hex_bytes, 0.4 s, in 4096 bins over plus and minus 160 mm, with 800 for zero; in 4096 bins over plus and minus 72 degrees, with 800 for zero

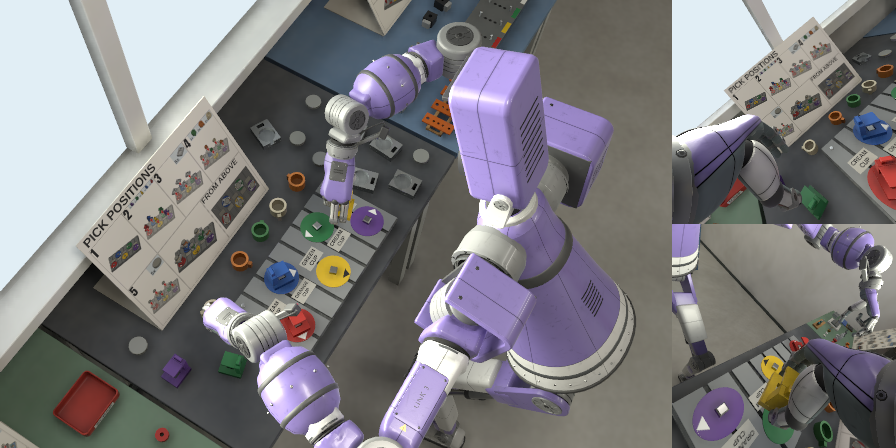R 48 1494 818, 0 100 0, -19 0 -98, 44, tips 15 17 124, 23 76 125, 6 76 125, -10 43 55. L -166 1441 512, 0 100 0, 75 1 -66, 56, tips 15 -11 125, 24 -82 126, 6 -82 125, -10 -41 66. Base. Camera 1623, 2 89 46, 100 -2 0

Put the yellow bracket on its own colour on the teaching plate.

7E68A87DC8077FF6A6B248008008008008008008008008008008008008008008008008008006A2800800800800800800800800800800800800800800800
